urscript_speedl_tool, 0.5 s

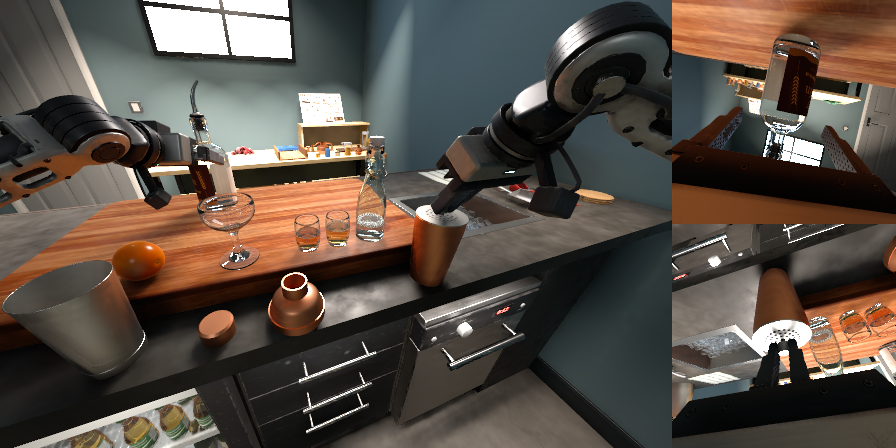R 175 144 330, -17 83 54, -96 0 -29, 14. L -310 108 483, -5 37 93, -100 0 -6, 110. Head -11 29. Camera 296, 0 48 88, 100 0 0

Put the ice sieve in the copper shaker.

speedl(in_tool([0.000, 0.000, 0.000, 0.00, 0.00, 0.00]), a=5) # right
rq_move(143) # right
speedl(in_tool([0.000, 0.000, 0.000, 0.00, 0.00, 0.00]), a=5) # left
rq_move(0) # left
set_head([0.00, 0.00])
